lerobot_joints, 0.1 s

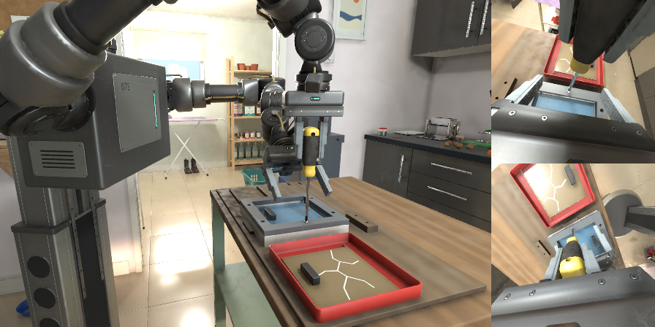R joints 125 8 -115 91 -70 34 72, 533 -89 1104, 0 0 -100, -99 -15 0, 32. L joints 93 20 -100 112 -31 -20 105, 524 -75 1013, 32 -72 -61, -92 -40 0, 110. Torso joints 730. Base. Camera 474 -670 1216, -12 97 -23, 99 12 0
{"right_j1.pos": 125.3, "right_j2.pos": 8.3, "right_j3.pos": -114.8, "right_j4.pos": 91.2, "right_j5.pos": -70.3, "right_j6.pos": 34.4, "right_j7.pos": 72.5, "right_grip.pos": 29, "left_j1.pos": 93.0, "left_j2.pos": 20.5, "left_j3.pos": -100.0, "left_j4.pos": 112.1, "left_j5.pos": -31.0, "left_j6.pos": -20.1, "left_j7.pos": 105.4, "left_grip.pos": 100, "t1.pos": 729.9, "forward.pos": 0.0, "left.pos": 0.0, "turn_left.pos": 0.0}

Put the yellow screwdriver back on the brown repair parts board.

{"right_j1.pos": 126.4, "right_j2.pos": 8.4, "right_j3.pos": -115.0, "right_j4.pos": 90.9, "right_j5.pos": -70.3, "right_j6.pos": 35.6, "right_j7.pos": 69.0, "right_grip.pos": 0, "left_j1.pos": 96.0, "left_j2.pos": 21.9, "left_j3.pos": -99.4, "left_j4.pos": 114.1, "left_j5.pos": -30.5, "left_j6.pos": -19.1, "left_j7.pos": 107.7, "left_grip.pos": 63, "t1.pos": 728.2, "forward.pos": 0.0, "left.pos": 0.0, "turn_left.pos": 0.0}
